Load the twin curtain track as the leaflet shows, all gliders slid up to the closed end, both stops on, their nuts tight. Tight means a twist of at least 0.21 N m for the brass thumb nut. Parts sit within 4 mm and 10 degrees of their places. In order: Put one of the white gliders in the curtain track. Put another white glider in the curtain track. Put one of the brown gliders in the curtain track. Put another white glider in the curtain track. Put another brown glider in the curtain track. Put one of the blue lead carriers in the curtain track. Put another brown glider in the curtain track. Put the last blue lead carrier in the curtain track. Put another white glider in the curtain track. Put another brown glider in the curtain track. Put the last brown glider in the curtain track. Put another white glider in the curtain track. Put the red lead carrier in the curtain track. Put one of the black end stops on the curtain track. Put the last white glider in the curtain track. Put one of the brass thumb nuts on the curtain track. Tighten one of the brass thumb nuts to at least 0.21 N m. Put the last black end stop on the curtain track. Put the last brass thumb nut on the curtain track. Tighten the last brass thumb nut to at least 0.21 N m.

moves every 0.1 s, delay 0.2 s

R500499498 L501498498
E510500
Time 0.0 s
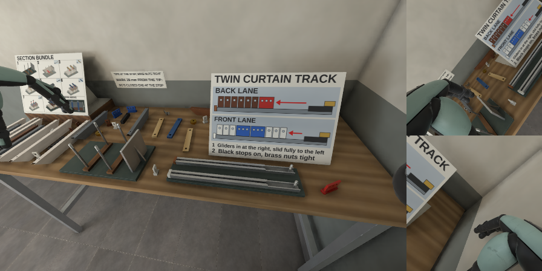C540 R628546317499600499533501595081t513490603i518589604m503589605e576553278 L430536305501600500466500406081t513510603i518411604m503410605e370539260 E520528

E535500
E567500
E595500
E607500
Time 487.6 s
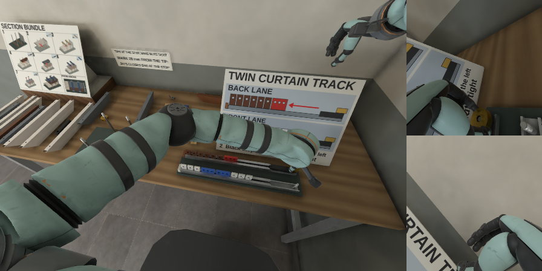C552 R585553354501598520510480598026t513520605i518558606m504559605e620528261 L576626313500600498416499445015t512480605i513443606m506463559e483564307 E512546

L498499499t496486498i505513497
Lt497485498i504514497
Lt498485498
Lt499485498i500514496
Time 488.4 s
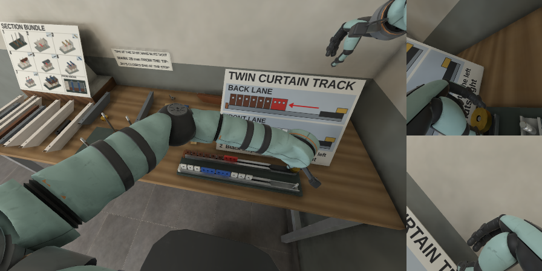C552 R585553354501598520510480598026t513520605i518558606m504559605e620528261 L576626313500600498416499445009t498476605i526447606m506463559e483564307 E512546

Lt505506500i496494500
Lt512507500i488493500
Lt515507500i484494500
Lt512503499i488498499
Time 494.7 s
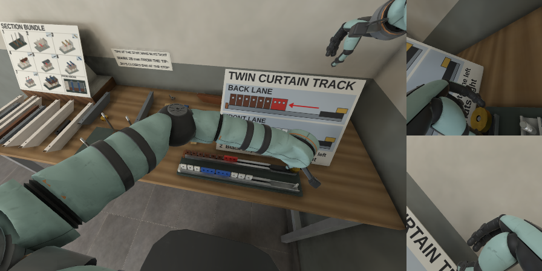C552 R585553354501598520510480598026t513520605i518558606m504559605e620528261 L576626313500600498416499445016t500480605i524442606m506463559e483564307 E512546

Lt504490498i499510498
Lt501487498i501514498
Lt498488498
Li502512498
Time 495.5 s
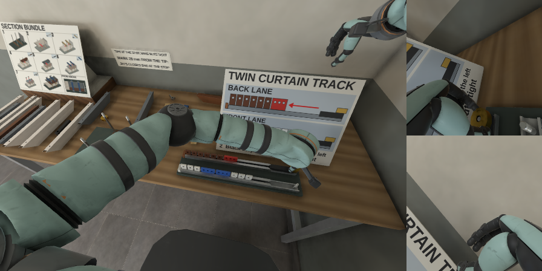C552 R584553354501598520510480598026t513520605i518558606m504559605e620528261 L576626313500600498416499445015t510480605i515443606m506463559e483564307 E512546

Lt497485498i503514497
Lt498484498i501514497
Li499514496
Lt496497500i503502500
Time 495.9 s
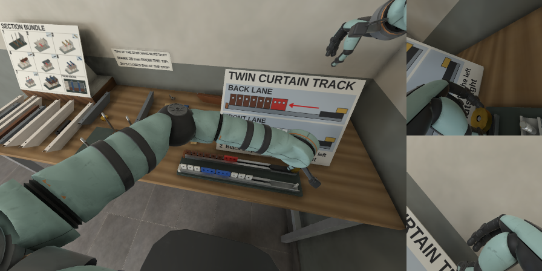C552 R585553354501598520510480598026t513520605i518558606m504559605e620528261 L576626313500600498416499445010t502477605i523446606m506463559e484564307 E512546

Lt496501500i505499500
Lt496502500i504498500
Lt501504500i500496500
Lt508507500i493493500
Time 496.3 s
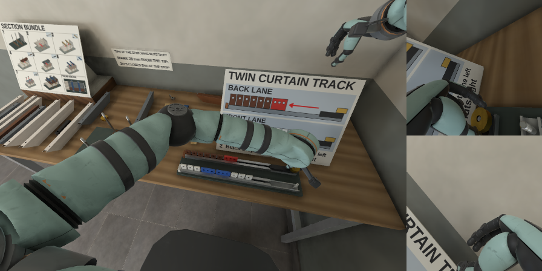C552 R585553354501598520510480598026t513520605i518558606m504559605e620528261 L576626313500600498416499445009t497476605i528447606m506463559e483564307 E512546

Lt514507500i486493500
Lt515506499i485495499
Lt510500499i490500499
Lt505493499i497507499
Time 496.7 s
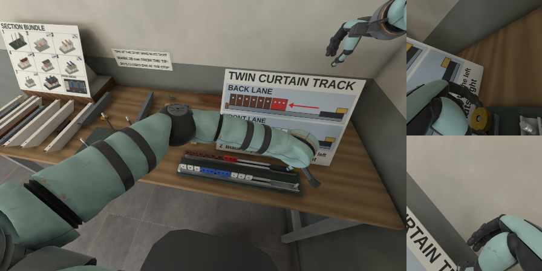C552 R584553354501598520510480598026t513520605i518558606m504559605e620528261 L576626313500600498416499445020t509483605i516439606m506463559e483564307 E512546

Lt502487498i501513498
Lt498487498i502513498
hold
Lt497489498i502512497
Lt497488498i504512497
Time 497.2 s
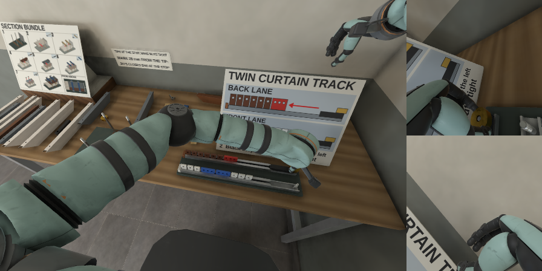C552 R585553354501598520510480598026t513520605i518558606m504559605e620528261 L576626313500600498416499445015t512480604i513442606m506463559e483564307 E512546

Lt496487498i505513497
Lt496486498i505513497
Lt496485498i503514497
Lt498485498i502514497
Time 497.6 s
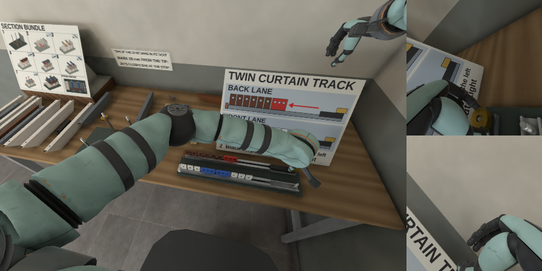C552 R584553354501598520510480598026t513520605i518558606m504559605e620528261 L576626313500600498416499445014t508480605i518443606m506463559e483564307 E512546

Lt499485498i500514496
Lt496496499i504503499
Lt496499500i504500500
Lt496502500i505498500
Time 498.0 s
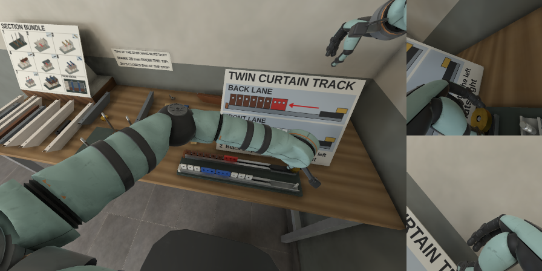C552 R585553354501598520510480598026t513520605i518558606m504559605e620528261 L576626313500600498416499445008t499476605i525447606m506463559e483564307 E512546

Lt499503500i502497500
Lt505506500i496494500
Lt511507500i488493500
Lt515507500i484494500
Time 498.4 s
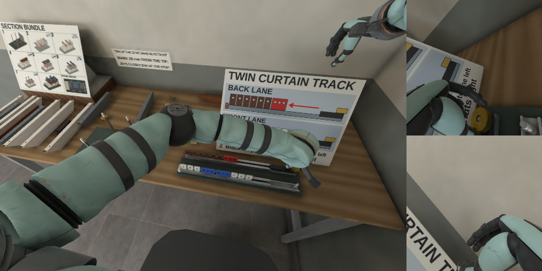C552 R585553354501598520510480598026t513520605i518558606m504559605e620528261 L576626313500600498416499445011t497478605i529445606m506463559e483564307 E512546

Lt512503500i488498500
Lt507496499i494505499
Lt503489498i500511498
Lt501486497i501514497
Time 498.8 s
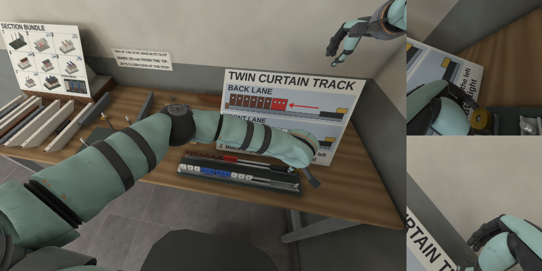C552 R585553354501598520510480598026t513520605i518558606m504559605e620528261 L576626313500600498416499445021t512484605i513439606m506463559e483564307 E512546

Lt498488498i502512498
hold
Lt497488498i504512497
Lt496488498i504512497
Lt496487497i505513496
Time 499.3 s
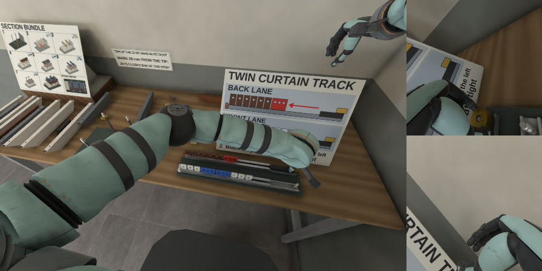C552 R584553354501598520510480598026t513520605i518558606m504559605e620528261 L576626313500600498416499445015t511480605i513443606m506463559e483564307 E512546

Lt496486498i504513497
Lt497485498i503514497
Lt499484499i502514497
Lt501485498
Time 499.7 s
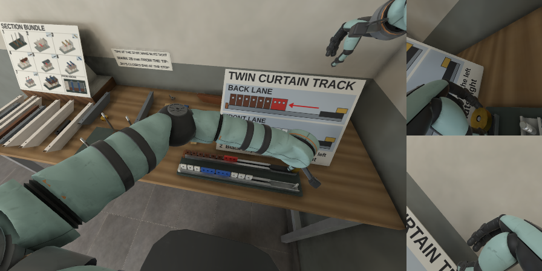C552 R584553354501598520510480598026t513520605i518558606m504559605e620528261 L576626313500600498416499445012t505479605i521445606m506463559e483564307 E512546

Lt496498500i503501500
Lt496502500i504498500
Li503497500
L499499499t502505500i499495500
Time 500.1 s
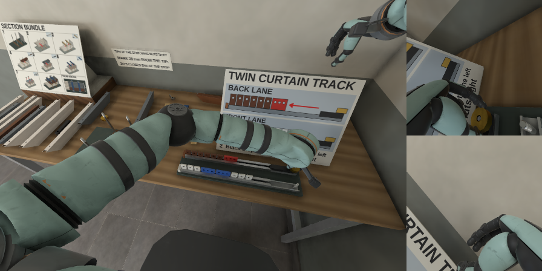C552 R585553354501598520510480598026t513520605i518558606m504559605e620528261 L576626313500600498416499445008t498476605i527447606m506463559e484564307 E512546

Lt509507500i491493500
Lt514507500i485493500
Lt514505499i486496499
Lt509499499i492502499
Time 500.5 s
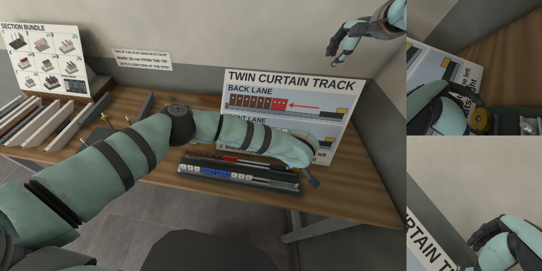C552 R584553354501598520510480598026t513520605i518558606m504559605e620528261 L576627313500600498416499445017t502481605i523441606m506463559e483564307 E512546

Lt505492498i498509498
Lt502487498i501513498
Lt498488498i502513498
hold
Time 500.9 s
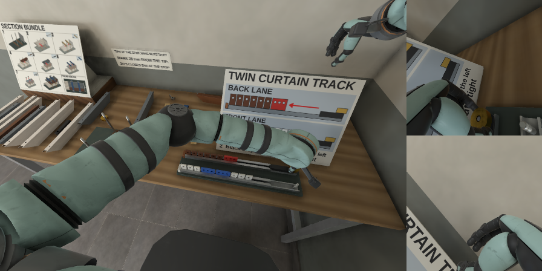C552 R585553354501598520510480598026t513520605i518558606m504559605e620528261 L576627313500600498416499445015t513481604i513443605m506463559e483564307 E512546

Lt497488498i503512497
Lt497488498i504512497
Lt496487498i504512497
Lt496486498i504513497
Lt496485498i503514497
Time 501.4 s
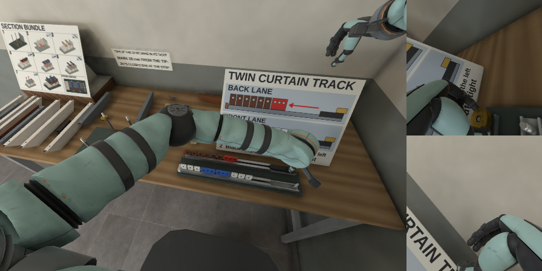C552 R584553354501598520510480598026t513520605i518558606m504559605e620528261 L576626313500600498416499445015t510480605i516443606m506463559e483564307 E512546

Lt498484498i502514497
Lt500484498
Lt496497500i503503500
Lt496500500i505500500
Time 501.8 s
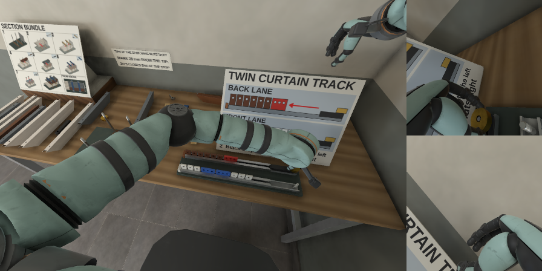C552 R585553354501598520510480598026t513520605i518558606m504559605e620528261 L576626313500600498416499445010t501477605i523446606m506463559e484564307 E512546

Lt496501499i505498499
Lt499503500i501496499
Lt506507500i494493500
Lt513508500i488493500
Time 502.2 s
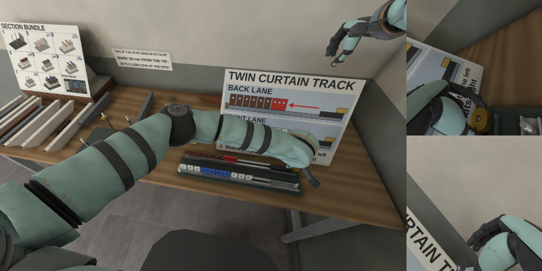C552 R585553354501598520510480598026t513520605i518558606m504559605e620528261 L576627313500600498416499445009t497477604i528446606m506463559e483564307 E512546

Lt516506500i485495500
Lt511501499i489499499
Lt506494499i495506499
Lt502488498i500512498
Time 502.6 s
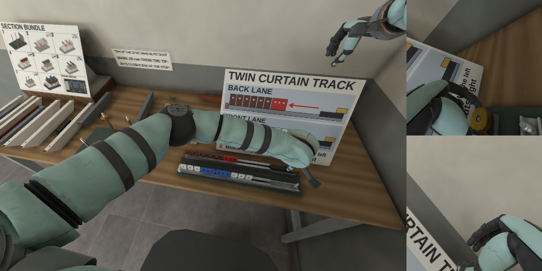C552 R584553354501598520510480598026t513520605i518558606m504559605e620528261 L576627313500600498416499445021t510484605i515439606m506463559e483564307 E512546

Lt501487498i502513498
Lt498489498i502512498
Lt497489498
Lt496488498i503512497
Lt496487498i505512497
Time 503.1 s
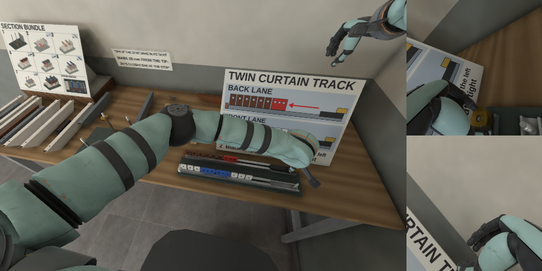C552 R585553354501598520510480598026t513520605i518558606m504559605e620528261 L576627313500600498416499445015t513480604i513443605m506463559e483564307 E512546

Lt495486498i505513497
Lt496485498i504513497
Lt497485498i503514497
Lt498484498
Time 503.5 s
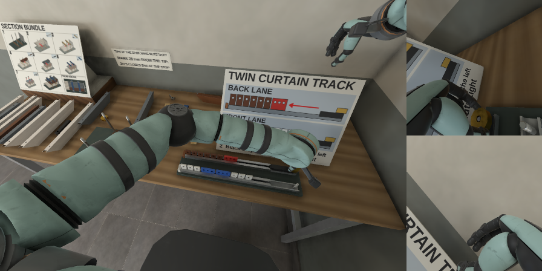C552 R585553354501598520510480598026t513520605i518558606m504559605e620528261 L576626313500600498416499445014t508479605i518443606m506463559e484564307 E512546

Li500514497
Lt494498499i504501499
Lt493501499i505498499
Lt495502499i502497499
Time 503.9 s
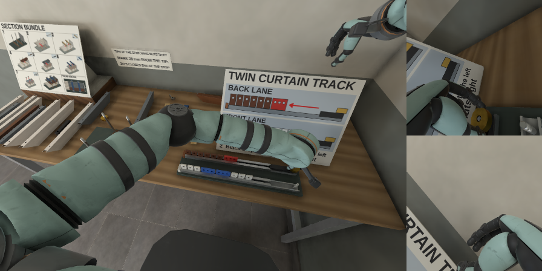C552 R585553354501598520510480598026t513520605i518558606m504559605e620528261 L576626313500600498416499445009t502476605i525447606m506463559e484564307 E512546

Lt502505500i497494500
Lt511507500i490493500
Lt516507500i486493500
Lt514503499i488497500
